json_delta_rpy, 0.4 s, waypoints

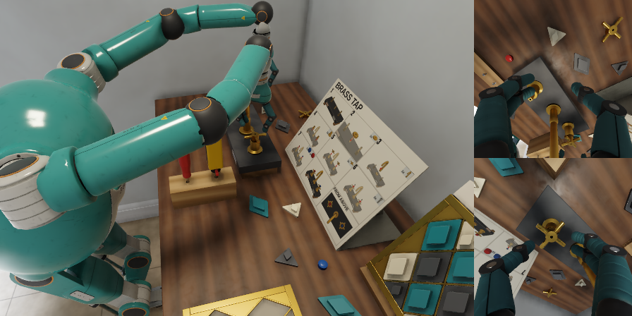R 553 88 164, -2 2 -100, -71 71 3, 57, tips 0 -37 145, 12 36 146, -12 37 146. L 636 335 180, 0 0 -100, 82 -57 0, 57, tips 0 38 145, 12 -37 146, -12 -36 146. Base. Camera 348 -658 692, 15 74 -65, 98 -21 -2

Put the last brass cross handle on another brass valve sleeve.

{"right": {"position": {"x": -0.7, "y": -51.0, "z": 40.0}, "rotation": {"roll": -0.1, "pitch": 0.0, "yaw": -0.2}, "grip": 0.46, "thumb": {"thumb_x": 0.0, "thumb_y": 0.3, "thumb_z": 0.0}, "index": {"index_x": 0.0, "index_y": 0.6, "index_z": 0.0}, "middle": {"middle_x": 0.0, "middle_y": -0.1, "middle_z": 0.0}}, "left": {"position": {"x": -0.7, "y": 0.4, "z": -0.8}, "grip": 0.46, "thumb": {"thumb_x": 0.0, "thumb_y": 0.2, "thumb_z": 0.0}, "index": {"index_x": 0.0, "index_y": -0.4, "index_z": 0.0}, "middle": {"middle_x": 0.0, "middle_y": -0.4, "middle_z": 0.0}}, "base": {"forward": 0.1, "left": 0.0, "turn_left": 0.0}}
